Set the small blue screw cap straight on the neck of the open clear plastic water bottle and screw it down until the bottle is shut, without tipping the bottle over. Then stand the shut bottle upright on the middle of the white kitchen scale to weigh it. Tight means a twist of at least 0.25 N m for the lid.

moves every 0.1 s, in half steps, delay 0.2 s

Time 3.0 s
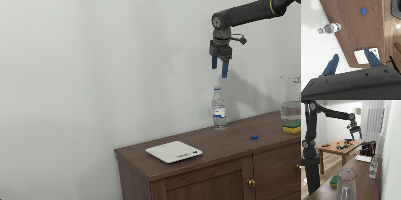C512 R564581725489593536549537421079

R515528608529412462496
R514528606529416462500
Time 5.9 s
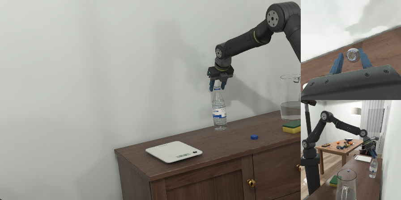C512 R567608779484583554596500528028

hold
hold
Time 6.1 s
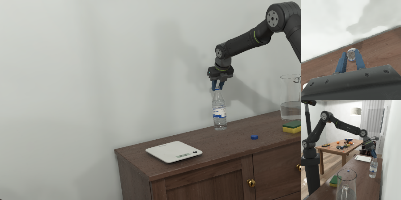C512 R567608778484582554596500528025

hold
hold
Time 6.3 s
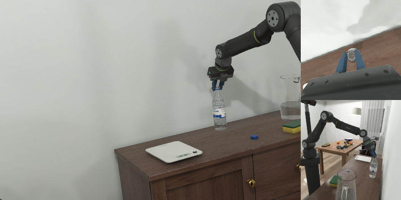C512 R567608778484582554596500528025

hold
hold
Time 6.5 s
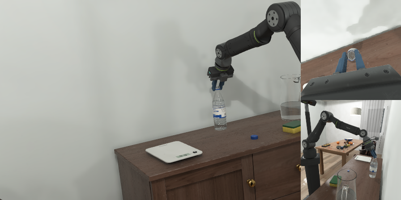C512 R567608778484582554596500528025

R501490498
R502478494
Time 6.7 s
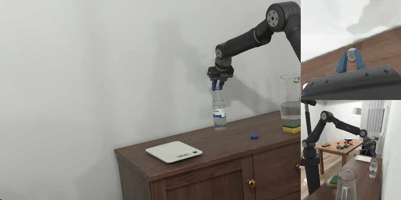C512 R567608778484582554596500528025

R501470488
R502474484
